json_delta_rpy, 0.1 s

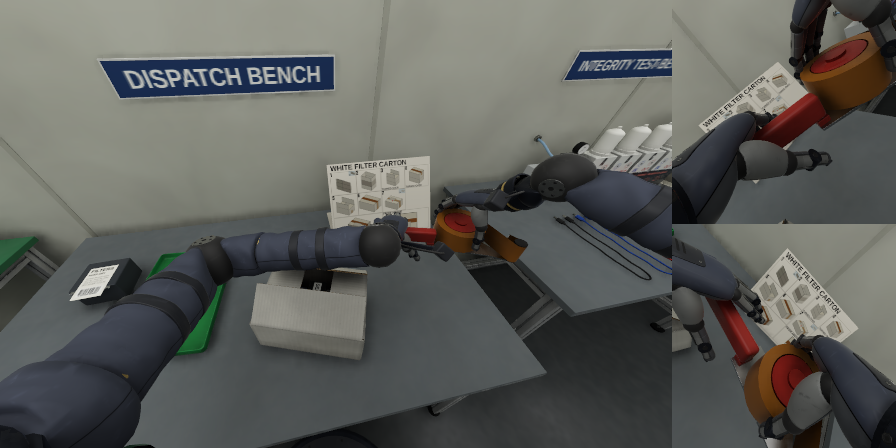R 564 -234 1044, 0 0 -100, 86 50 0, 96, tips 15 -7 123, 21 111 119, 4 110 124, -13 108 121, -28 105 102. L 546 -101 991, 27 -20 -94, -94 17 -30, 84, tips 64 -24 120, 23 -122 116, 4 -123 122, -14 -117 118, -29 -104 103. Base. Head 7 41. Camera 134 10 1414, 75 9 -66, 12 -99 0

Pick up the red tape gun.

{"right": {"grip": 0.92}, "left": {"grip": 0.35, "thumb": {"thumb_x": -12.4, "thumb_y": -13.7, "thumb_z": -8.6}, "index": {"index_x": 0.6, "index_y": -3.5, "index_z": -4.0}, "middle": {"middle_x": 0.2, "middle_y": -1.7, "middle_z": -2.3}, "ring": {"ring_x": -1.8, "ring_y": -8.5, "ring_z": -7.3}, "little": {"little_x": -1.9, "little_y": -7.4, "little_z": -8.6}}}
